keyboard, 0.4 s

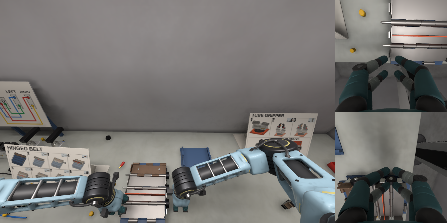R 51 641 142, 0 100 0, -1 0 -100, 4, tips 19 -10 131, 19 10 131, -19 10 131, -19 -10 131. L -209 632 117, 1 100 -2, 100 -1 0, 14, tips 19 15 131, 19 -15 131, -19 -15 131, -19 15 131. Base. Camera 769, 0 66 75, 100 0 0

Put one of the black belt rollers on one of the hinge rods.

R> d3 s1 L> d3 r1 s1 B 12 15 -1.9
